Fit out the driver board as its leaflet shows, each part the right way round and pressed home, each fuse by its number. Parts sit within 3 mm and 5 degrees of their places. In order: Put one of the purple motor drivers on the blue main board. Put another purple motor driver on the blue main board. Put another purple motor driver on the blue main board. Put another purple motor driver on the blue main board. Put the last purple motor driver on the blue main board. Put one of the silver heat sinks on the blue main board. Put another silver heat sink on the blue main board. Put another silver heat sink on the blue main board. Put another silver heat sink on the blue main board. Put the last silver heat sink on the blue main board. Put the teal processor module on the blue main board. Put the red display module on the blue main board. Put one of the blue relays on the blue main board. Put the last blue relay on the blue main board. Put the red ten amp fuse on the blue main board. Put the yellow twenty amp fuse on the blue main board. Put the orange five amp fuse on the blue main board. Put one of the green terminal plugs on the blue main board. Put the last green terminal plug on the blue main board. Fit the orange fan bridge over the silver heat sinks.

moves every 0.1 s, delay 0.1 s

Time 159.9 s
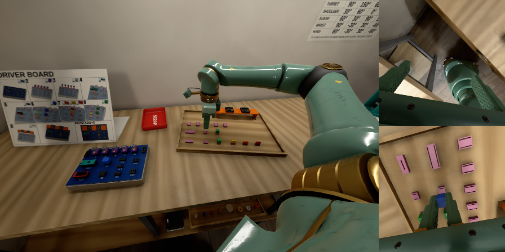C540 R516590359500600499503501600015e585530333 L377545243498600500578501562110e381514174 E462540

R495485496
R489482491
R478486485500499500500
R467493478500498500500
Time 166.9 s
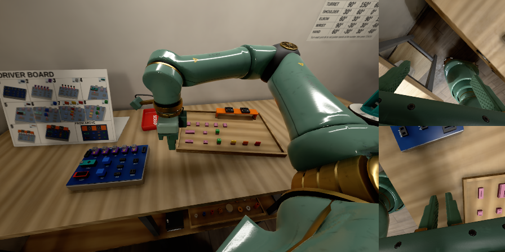C540 R488576320499600500494500600015e559520340 L377545243498600500578501562110e381514174 E462540

R558500515500502499500
R558501515500502499500
R558500515500502499500
R557500515500502498500
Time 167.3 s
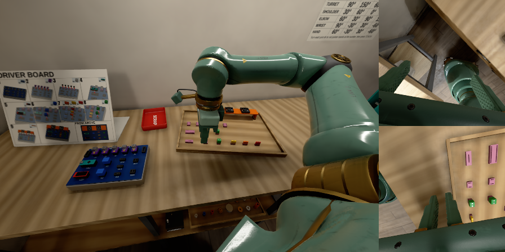C540 R513576327499600500497500600015e587526332 L377545243498600500578501562110e381514174 E462540

R557501515500502498500
R558501516500502499500
R558505515500502499500
R558511515500502498500
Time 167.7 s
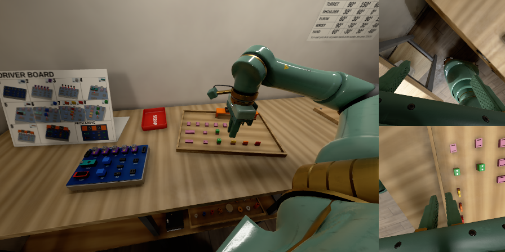C540 R538576333499600500499500600015e608538316 L377545243498600500578501562110e381514174 E462540

R555519514500502498500e524524460
R549527512
R539528509
R527524506500501499500
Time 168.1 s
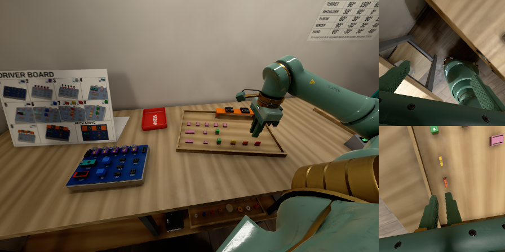C540 R561584340499600499502501600015e619549299 L377545243498600500578501562110e381514174 E462540

R516518504
R507510501
R502504500501500499500
hold
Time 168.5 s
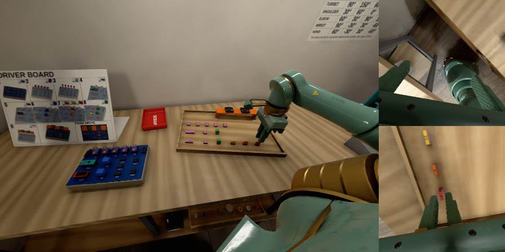C540 R569592341499600499503501600015e621552292 L377545243498600500578501562110e381514174 E462540

hold
R500503499500501500500
R500506499
R500509499
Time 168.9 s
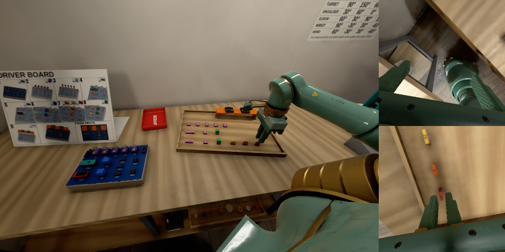C540 R569593341500600500503500600015e621552292 L377545243498600500578501562110e381514174 E462540

R501511499
R501508500
R500504500
hold
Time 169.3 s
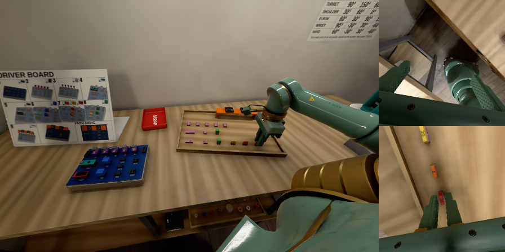C540 R569597341500600500504500600015e621553291 L377545243498600500578501562110e381514174 E462540

hold
R500500499500500500485
hold
hold
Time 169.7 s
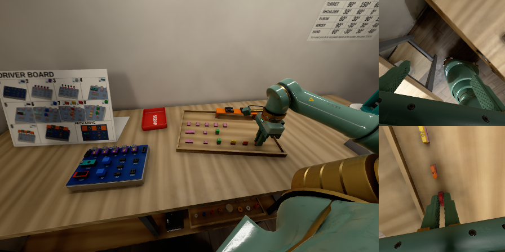C540 R569598341500600500504500600004e621553291 L377545243498600500578501562110e381514174 E462540

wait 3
R501497500
R500493500
R500486500
R500482499
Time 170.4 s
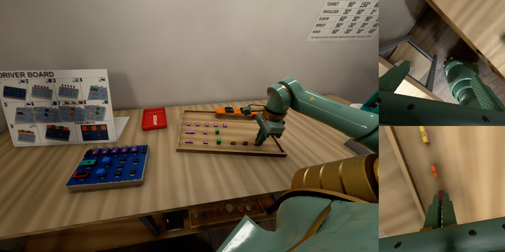C540 R569596341500600500504500600004e621552291 L377545243498600500578501562110e381514174 E462540

R500486499
R500492500
R501496500
hold
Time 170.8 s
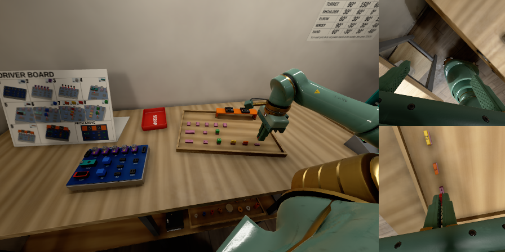C540 R569590341500600500504500600004e621550292 L377545243498600500578501562110e381514174 E462540

hold
hold
R500496500
R499492500
